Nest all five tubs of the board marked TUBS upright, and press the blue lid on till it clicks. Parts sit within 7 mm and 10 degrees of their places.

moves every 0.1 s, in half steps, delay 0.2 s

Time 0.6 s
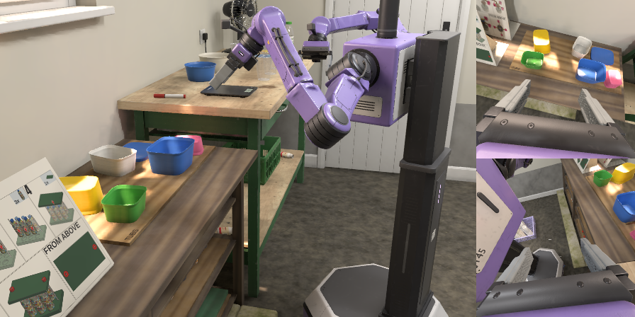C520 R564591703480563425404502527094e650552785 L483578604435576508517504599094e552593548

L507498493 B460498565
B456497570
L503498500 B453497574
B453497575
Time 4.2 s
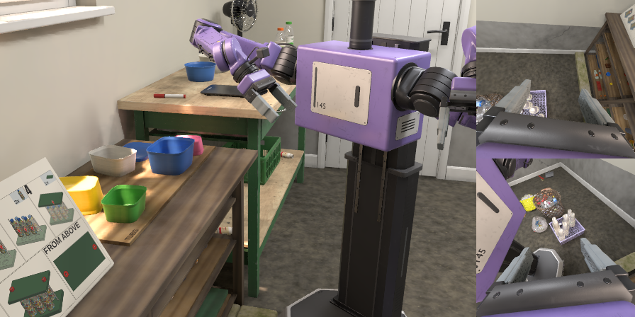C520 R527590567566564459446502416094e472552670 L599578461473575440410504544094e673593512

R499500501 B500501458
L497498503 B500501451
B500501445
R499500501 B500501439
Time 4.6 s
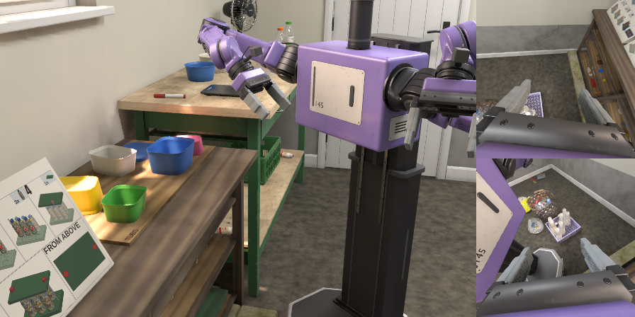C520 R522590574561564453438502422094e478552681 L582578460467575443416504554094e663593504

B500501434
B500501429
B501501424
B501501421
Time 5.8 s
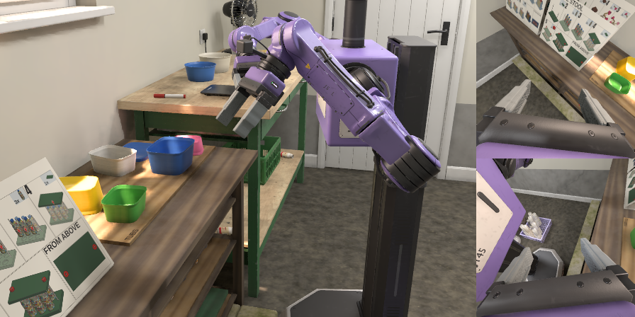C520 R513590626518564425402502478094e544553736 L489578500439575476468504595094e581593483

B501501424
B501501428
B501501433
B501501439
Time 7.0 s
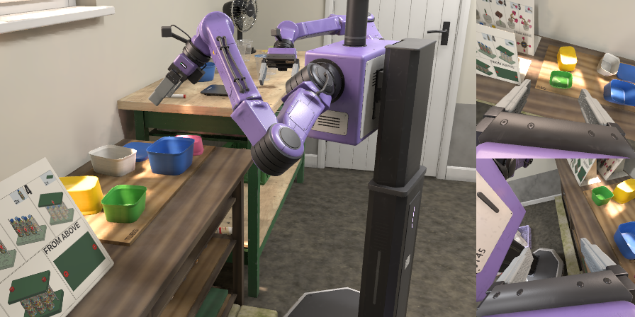C520 R529590662479564426404502528094e613552743 L447578563435575509517504598094e517593505

hold
L500500497
hold
hold
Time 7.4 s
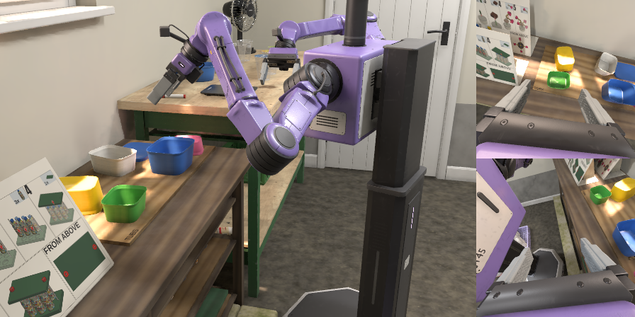C520 R530590662478564426404502529094e616552743 L447578565435575510519504598094e515593507

hold
R500502500 L500502500 B500500500
R500514500e500514500 L500514500e500514500
R500532500e500532500 L500532500e500532500
R500550500e500548500 L500550500e503548500
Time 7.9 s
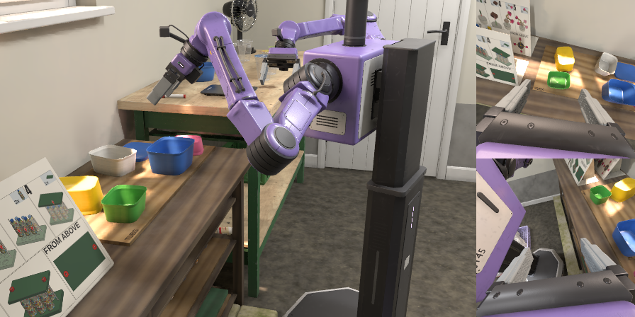C520 R530591662478564426404502529094e615552743 L446578565435575510519504598094e515593507

R500558500e500552500 L500558500e506556500
R500558500e500552500 L500558500e506554500
R500552500e500550500 L500552500e500552500
R500538500e501548499 L500538500e493544501
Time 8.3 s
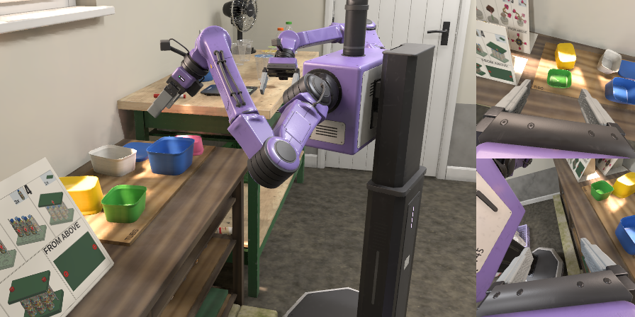C520 R530600662478564426404502529094e615560743 L446588565435575510519504598094e516601507

R500520500e503532500 L500520500
hold
hold
hold
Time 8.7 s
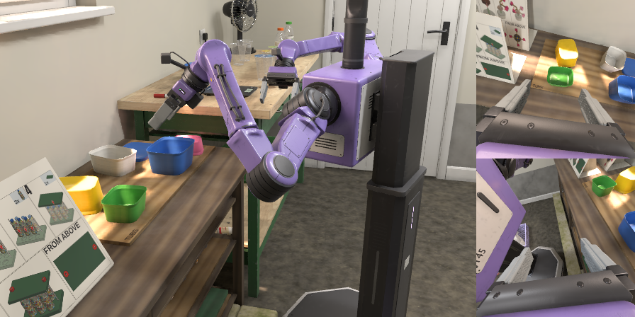C520 R530606662478564426404502529094e615568743 L446594565435575510519504598094e515609507

hold
R500502500 L500502500
R500502503 L499502501
R502502517504506496500 L480512508500498497500
R503504538509514492500 L457526516502496496493
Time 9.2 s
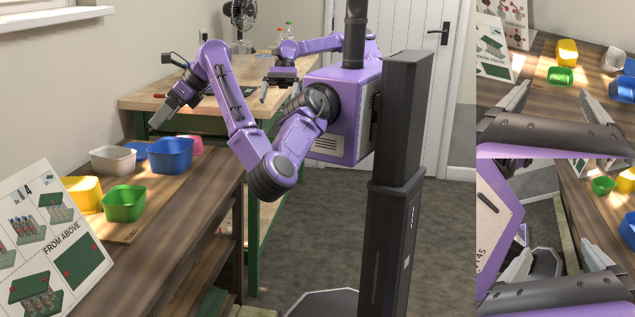C520 R530606662478564426404502529094e615568743 L446594565435575510519504598094e515609507

R504506562516526485500 L429542524502494493500
R505510578520534481500 L410554530500492492495
R506510585523542478500 L400560534502492490500
R505510586526546478500 L396564536502490487494
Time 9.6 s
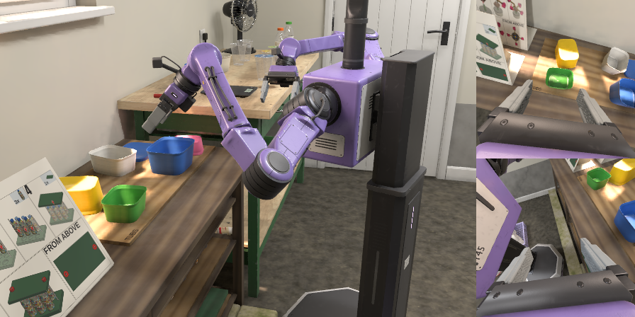C520 R530607668476568431407505537094e619568742 L440598567437577509517503599087e512607508

R505510584527550479500 L394564534502488487500
R505508581526552481500 L394564534502486487494
R505508581526554484500 L394564534502486487500
R505506581526554487500 L396562536502486487500
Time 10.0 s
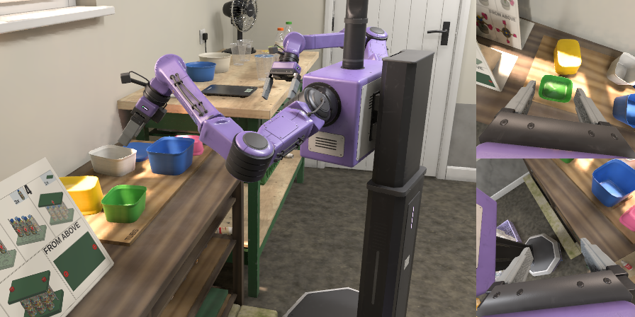C520 R531609684469581450422509563094e627568741 L420610574443582505510501599076e501597512

R506506582526556489500 L393562535502486487500
R506506582523556492500 L393562535502486487500
R506506585523556495500 L393564535502488490500
R506506588523556498500 L394562537502488490500
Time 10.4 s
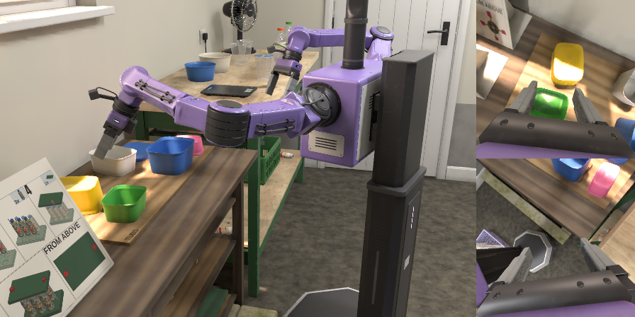C520 R533610699464590475449503586094e632567739 L401622580451587500501500600070e489581523

R508504586523554501500 L401566536502490493500
R508504584520548503500 L411570532502492493500
R508502572516538502500 L437570524
R507502557511526503500e507518502 L464562515
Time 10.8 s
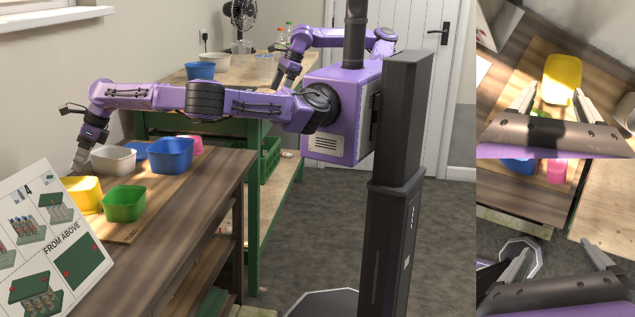C520 R534611715461592501482492598094e635568739 L382634587458591497493500600070e476575545

R505500534507516502500e503514503 L486540505
hold
hold
hold
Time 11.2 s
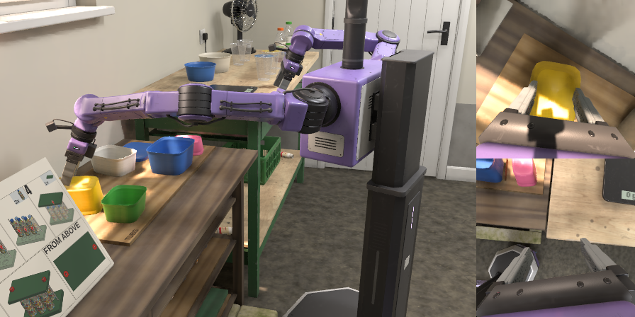C520 R535612726461591515502484599094e637571739 L373645590460592496491500600070e471581558

L499500501500498500500
hold
L500500500
hold
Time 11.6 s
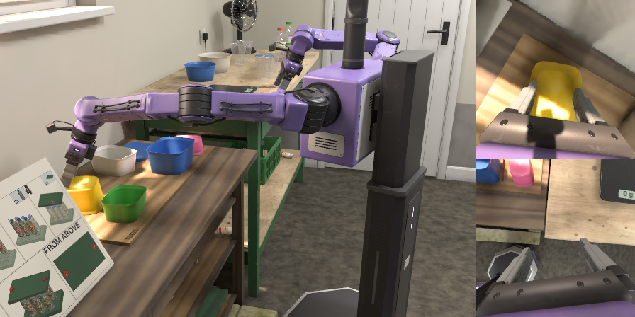C520 R535612726461591516503484599094e637571739 L373645590460591496491500600070e471581558

L499508496
L497516494
L499516496
hold
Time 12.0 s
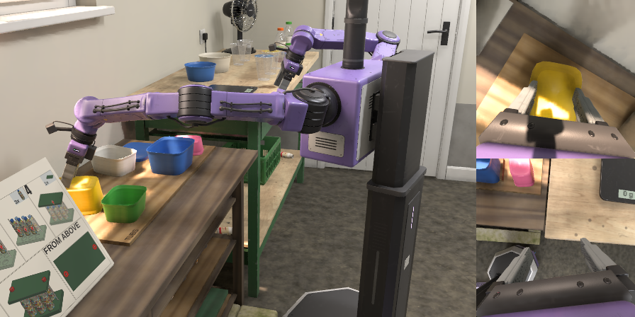C520 R535612726461591516503484599094e637571739 L373646590460591496490500600070e471581559

hold
L497510497
hold
hold
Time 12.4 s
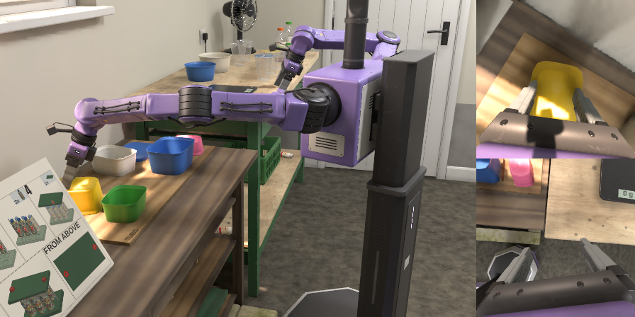C520 R535612726461591516503484599094e637571739 L373647589460591496490500600070e471582559

L501508507500498500500
L505506520500496500500
R497500500 L512506536500492500500
L516506549500490500500
L520506556500488500500
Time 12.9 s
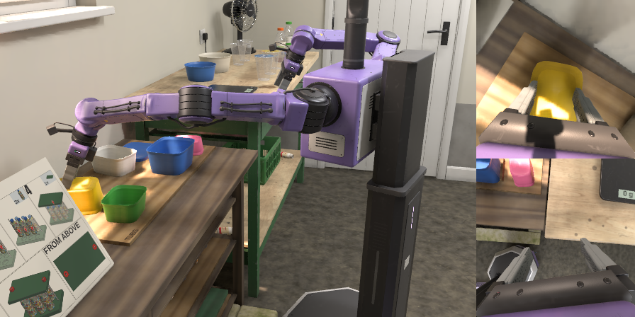C520 R535612726461591516503483599094e637571739 L373647590459591496489500599070e471582559

L523506559500488500500
L524506557501486499500
L525508559501486499500
L530508557500486497500
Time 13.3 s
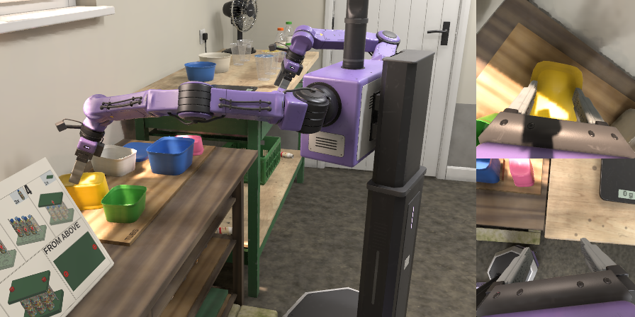C520 R535612726461591516503484599094e637571739 L377647599459591493482500598070e470580563

L535508557499486499500
L540506553500486500500
L544508549500486500500
L548508542501486499500
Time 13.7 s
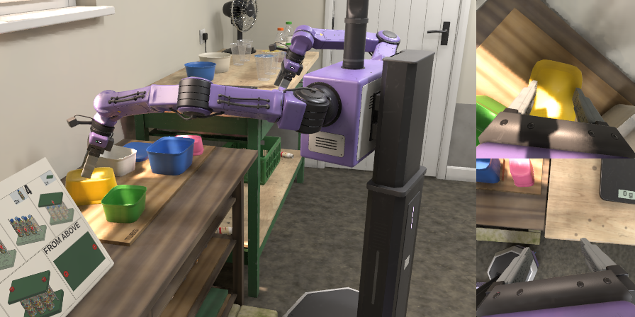C520 R535612726461591516503483599094e637571739 L382647610460591489474500596070e470579568

L554508537500486497500
L557506531500486497500
L560506526501486499500e502490490
L563508520501488499500
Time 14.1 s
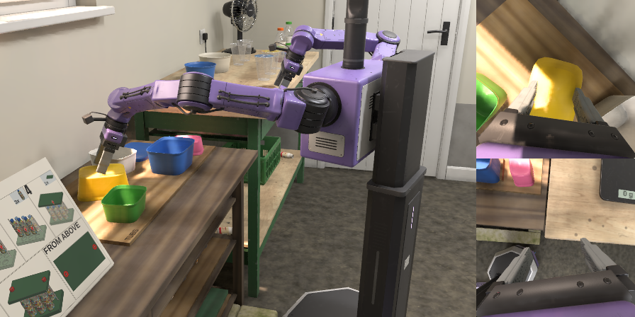C520 R535612726461591516503484599094e637571739 L390647617461591485465500594070e470576569

L565508513500488497500
L565508510500486497500
L565506507501484499500
L565508504501486499500
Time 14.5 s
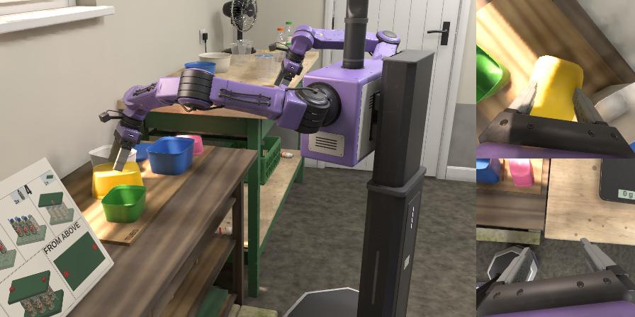C520 R535612726461591516503484599094e637571739 L401647621462591483458500591070e471573567

L561508503500488497500
L554508501500488497500
L544508500501490499500
L528506501501492499500
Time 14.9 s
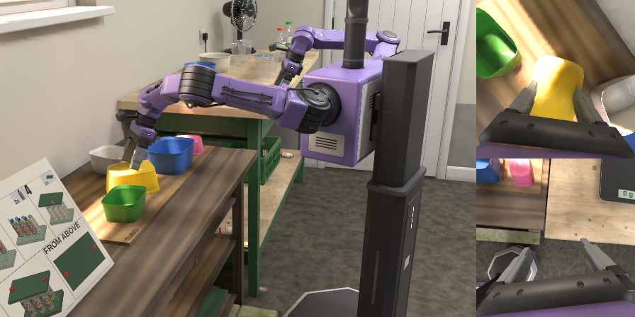C520 R535612726461591516503484599094e637571739 L413647622464591479450500587070e472570564

hold
L504508499
hold
hold
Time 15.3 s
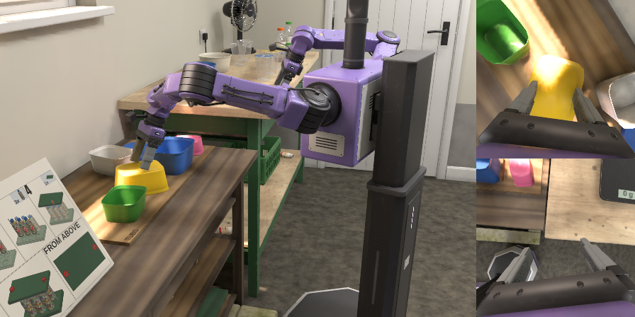C520 R535612726461591516503484599094e637571739 L419647623465591478446500584070e472569564

R478494480496504501495 L500492497
R454486455494508503485 L499476499501498499495
R430478432490512504500 L494456497506496500500
R416474414484516507488 L493448496511490500488
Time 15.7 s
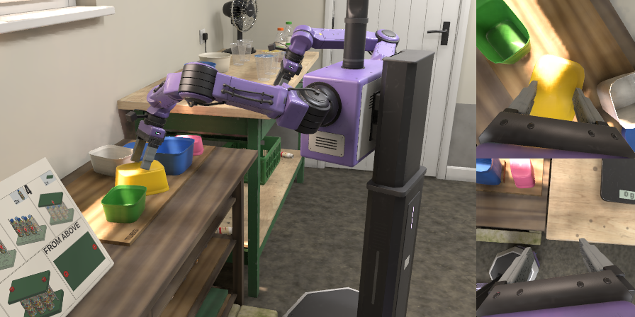C520 R533611725461591515504485599079e636570739 L419646622466591478446500584070e473569563

R408474406480518508500 L490448493520478501500
R406478401477520508486 L486456491528470501489
R403482401476522509500 L480466488534464498500
R402488400473524509485 L478474485535462497488
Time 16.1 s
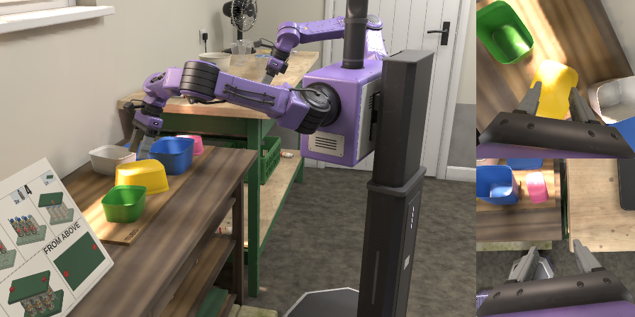C520 R518606709459591511515494599054e620556737 L418637622467593483439493579043e474567560

R401492398473526509500 L476480484534462495500
R402496400472526508485 L476486484533462494489
R402496400472528508500 L476490484531462492500
R402498400470528506486 L475494482531462492490
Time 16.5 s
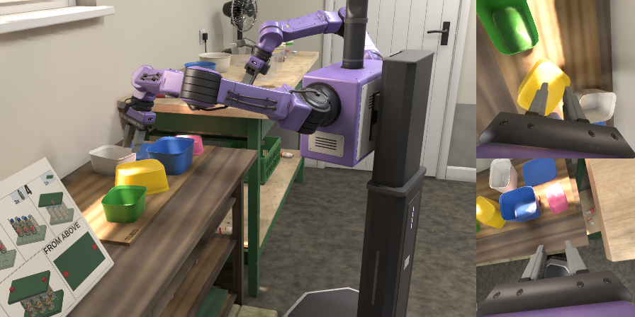C520 R499604691456590504530511595025e599549732 L414632619472596497422479558020e475569552

R402500400469528508500 L476496484531462489500
R402500400467526506492 L476502484530462488490
R402506400469526505500 L476504484531462487500
R403516401469526505500 L476508484530462485500
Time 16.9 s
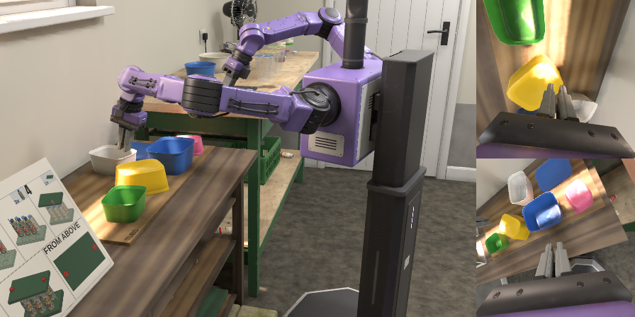C520 R481604673453588495546529584000e579549724 L409631616477597510409475532000e476573547

R408536406470526503500 L478512485529462484500
R413554411469526502500 L481518485527462482500
R423574422470524501500 L483524488527464482500
R431590430472524502500 L483528488527464479500
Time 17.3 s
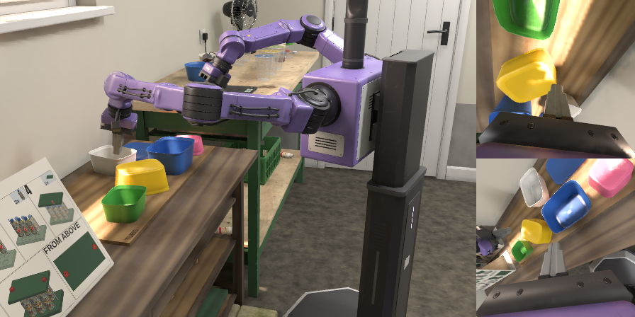C520 R464608655450586486558545568000e561554712 L405633613482596523402481504000e476576544

R439604439473522501500 L485534490526464478500
R445610445475520499500 L486536491526464478500
R449612449476518501500 L489538494522470479500
R456606454480516499500 L490536496517476483500
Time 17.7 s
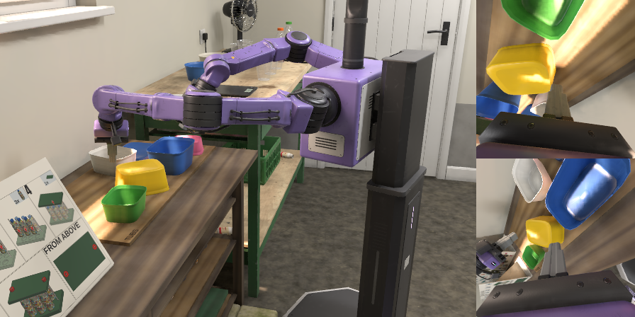C520 R451625642448583479567555550000e549567702 L402638611488593536402496478000e476581542

R467590465486512500500 L494534497510486490500
R478568477492508500500 L497530497
R488540490 L500518497
L501508499
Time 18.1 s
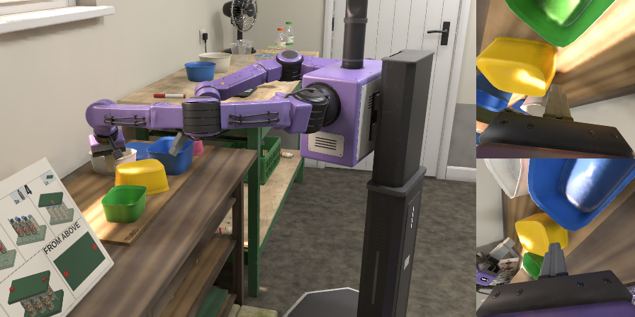C520 R443644634447581474572559537000e542582694 L400645610491590543407508465000e475584542

hold
R501500501
hold
R500504500 L499502501
R496516498499500501500 L498514504
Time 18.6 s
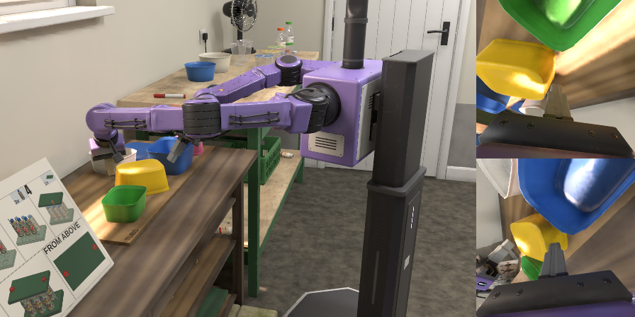C520 R442647633447580474572560536000e541586691 L400647610491590543407508465000e475585542

R490532496 L500528508
R486542494 L498538510
R487544493 L500538511
R485528493 L507526510
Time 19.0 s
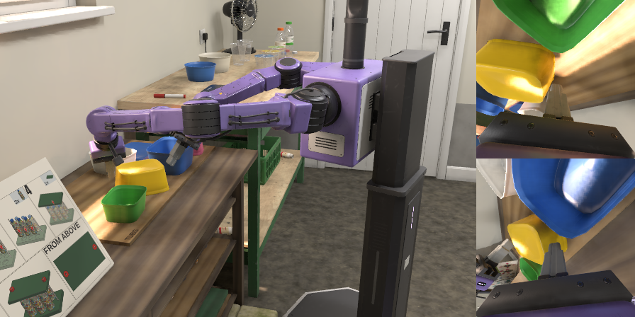C520 R441651633446580473572560535000e541588690 L400650611491590543407508465000e475586543

R483512491 L514512509
R482500490 L520500509
R483498491 L520498509
R487500493 L515498507
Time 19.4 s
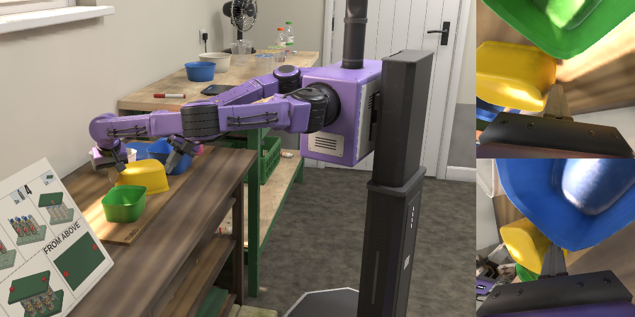C520 R438656631446580473572560535000e540593685 L401655613491590543407508465000e475588544

hold
hold
hold
hold
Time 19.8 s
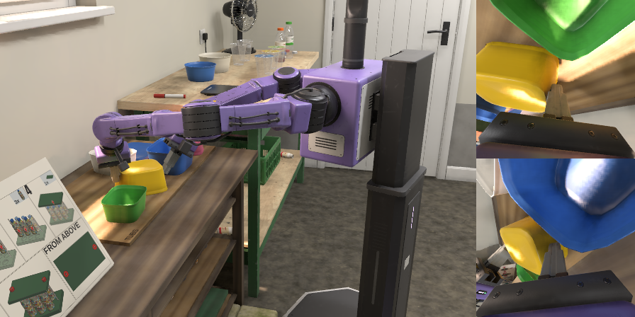C520 R437656631447581474572559535000e540594682 L402654613489590543407506464000e475587542

R494482497 L508484506
R496462498 L508464506
R496440498 L508442506
R499428499 L510430507502502496500
R497412497498500504500 L510416507
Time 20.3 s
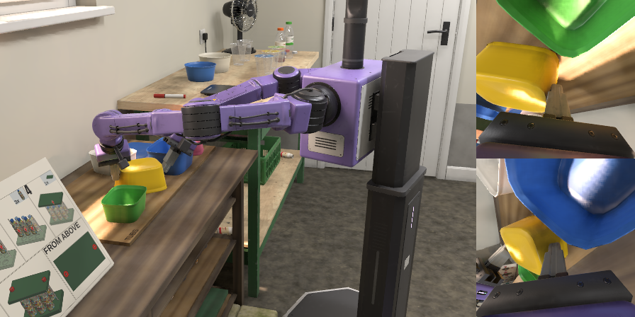C520 R436653631447580474572559535000e539593682 L402652613490590543407506465000e476586542

R500402500497498506500 L511406509503504492500
R507398507494496508500 L521398513506504486500
R517398515493494513500e518444557 L532400519509506480500
R528408526491492517500e529450580 L547408527513506473500
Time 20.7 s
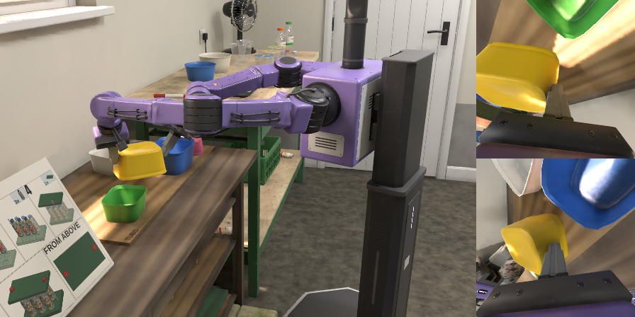C520 R437638631446580474571560535000e540585685 L402637613491590543407507465000e476582541

R536418532488490520500e537458591 L556420533515506469500
R540436534488488520500 L559436533516506468500
R536450529488488517500 L553452530515506472500
R522470518491492511500 L536472521510504479500
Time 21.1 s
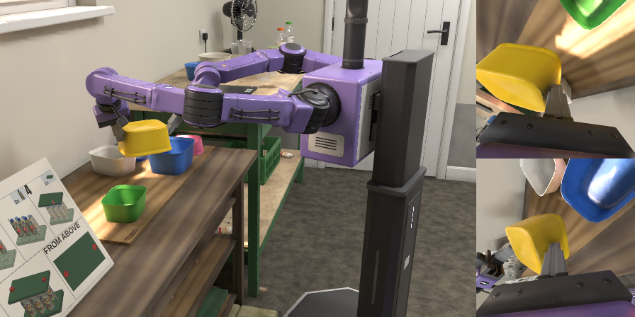C520 R442622635440573468564568536000e545575699 L409620616504587549408522468000e476577543

hold
hold
L507500504501502499500
hold
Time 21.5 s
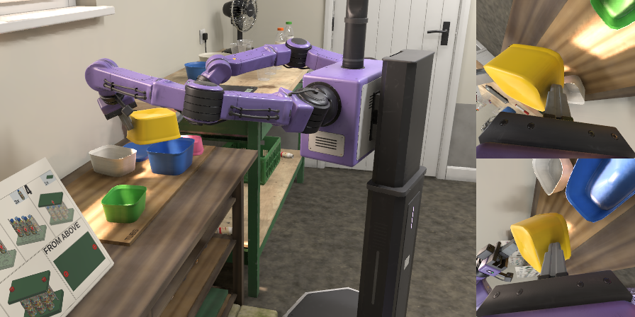C520 R447615640437567461557574535000e550573709 L415614619516583554411536471000e476576544

hold
R510488507497496508500 L522490515509504492500
R524480519497492517500 L540480522517504483500
R540470534501486530500 L561474533532508481500
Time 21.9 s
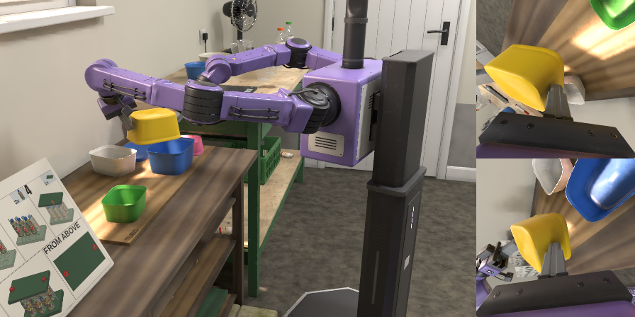C520 R447615640437567461557574535000e550573709 L415614619516583554411536471000e476576544

R553466544507482540500 L575470539546510481500
R561468550516478551500 L587472545558514486500
R564474550520474559500 L591474543568518493500
R564484547524472563500 L588480543571522505500
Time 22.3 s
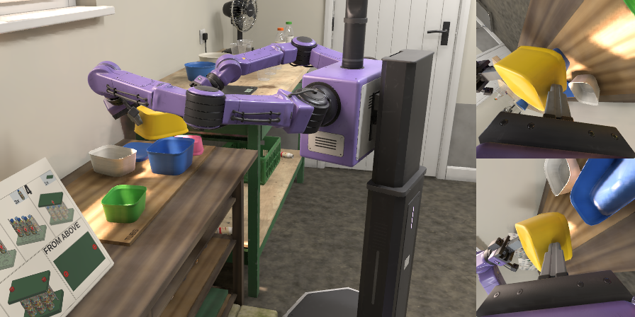C520 R453611646430557457542582540000e558573720 L423610623525571566414548481000e478579539

R563490543528470564500 L584488542570526513500
R557494540531470564500 L577494540566528520500
R553498535532472563500 L571500537564530527500
R546502531535474563500 L563500534560530534500
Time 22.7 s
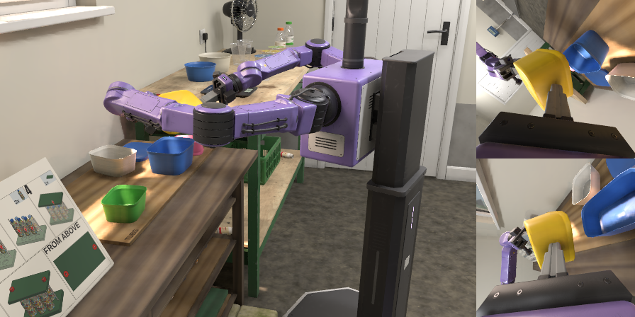C520 R465607655420535451501582557000e574579735 L439607631535538586414548513000e483586529

R542502527537476562500 L554502531557530540500
R535502522541478560500 L546500528554528545500
R529500516544482561500 L539502524552526549500
R521500510547484561500 L529502519551522554500e484518526
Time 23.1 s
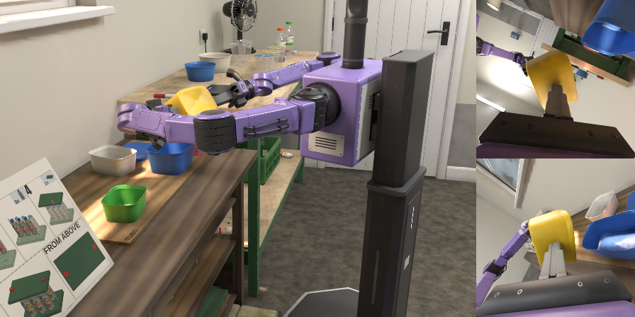C520 R474607662419515443462560570000e587592742 L450607636546513588412519543000e483590529

R515500505548486559500 L522502515550520555500e485520525
R509502497549488558500 L515502510548516556500
R504500493551490556500 L510502504548514559500
R503500489552488555500 L507502499547512561500
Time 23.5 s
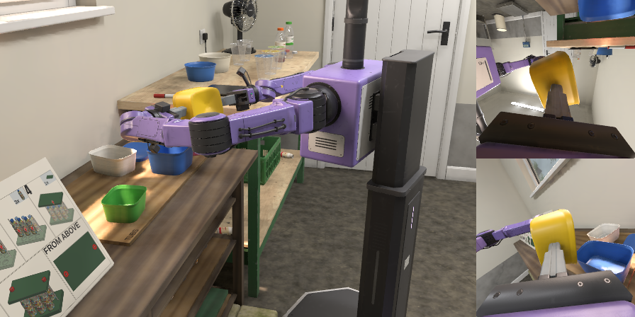C520 R479608665422503437439519577000e593601743 L455607639557502582421475555000e480593533

R503498486552486552500 L507502496544512561500
R503500483554482551500 L509502492539512562500
R503500480555478550500 L509500489538512563500
R503500477557476545500 L509500483535510566500
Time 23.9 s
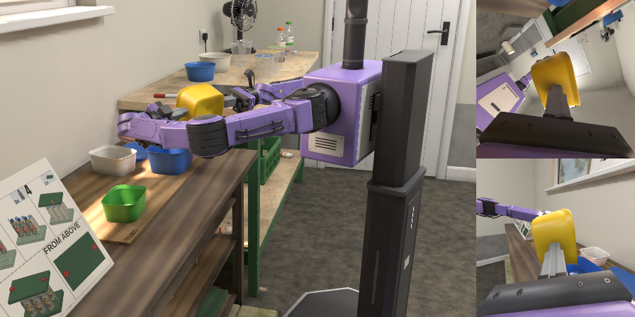C520 R480608664426499432435472571000e594606742 L456608638563501578442433547000e479594536

R503500475560476543500 L510500479531508567500
R505500473561474538500 L511500476527504569500
R506500472563474537500 L513502473522502570500
R505504470566476534500e469434494 L513506471518498571500
